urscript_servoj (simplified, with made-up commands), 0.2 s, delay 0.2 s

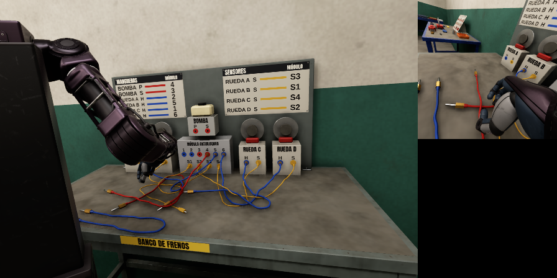R joints -52 15 40 116 83 -60 -33, 168 -303 94, 0 45 -89, 100 -1 0, 13, tips 14 22 90, 15 58 91, 5 37 62, -8 34 55, -18 33 50. Torso joints 884. Base. Camera -688 -199 423, 88 -41 -22, -44 -90 -7
servoj([-0.9009, 0.2656, 0.7011, 2.0290, 1.4427, -1.0447, -0.5743])
rq_move(214)
set_thumb([0.014, 0.022, 0.090])
set_index([0.015, 0.058, 0.091])
set_middle([0.005, 0.037, 0.062])
set_ring([-0.008, 0.034, 0.055])
set_little([-0.018, 0.033, 0.050])
set_torso([0.884])
set_base([0.000, 0.000, 0.0000])

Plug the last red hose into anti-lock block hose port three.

servoj([-0.7968, 0.3465, 0.5218, 1.9346, 1.4092, -1.0960, -0.7350])
set_thumb([0.014, 0.021, 0.090])
set_middle([0.005, 0.037, 0.063])
